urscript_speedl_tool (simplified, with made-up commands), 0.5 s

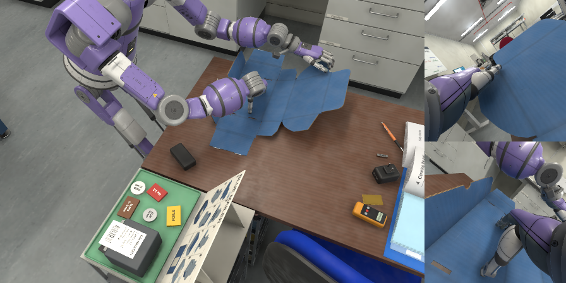R 120 1016 952, 1 100 2, 32 -3 95, 96, tips 16 -10 122, 21 105 124, 4 106 125, -13 107 121. L 380 968 1049, 44 88 -18, -82 47 32, 0, tips 64 -96 80, 23 -81 105, 5 -84 111, -14 -78 106. Base. Camera 1771, -3 80 60, 100 4 0

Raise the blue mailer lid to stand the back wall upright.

right: speedl(in_tool([0.000, 0.000, 0.000, 0.00, 0.00, 0.00]), a=5)
right: rq_move(0)
right: set_thumb([0.000, 0.000, 0.000])
right: set_index([0.000, 0.000, 0.000])
right: set_middle([0.000, 0.000, 0.000])
right: set_ring([0.000, 0.000, 0.000])
left: speedl(in_tool([-0.001, 0.006, -0.093, 0.42, 0.01, 0.00]), a=5)
left: rq_move(255)
left: set_thumb([0.000, 0.000, 0.000])
left: set_index([0.002, 0.001, -0.002])
left: set_middle([0.000, 0.000, 0.000])
left: set_ring([0.000, 0.000, 0.000])
set_base([0.000, 0.000, 0.000])
